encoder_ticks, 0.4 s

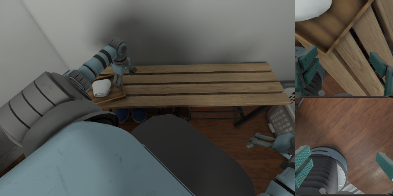R joints 32 0 84 0 -115 0, 455 -211 599, 0 0 -100, 0 -100 0, 120. L joints 11 45 76 44 -90 93, 347 478 541, 0 0 -100, 98 21 0, 100. Torso joints 122. Camera 83 48 1188, 36 35 -86, 69 -72 -1
2409,2047,3000,2047,742,2048,120,2169,2556,2916,2545,1020,3101,100,122

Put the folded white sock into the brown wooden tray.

2410,2047,2998,2047,743,2048,120,2005,2690,2954,2722,1187,2972,89,122
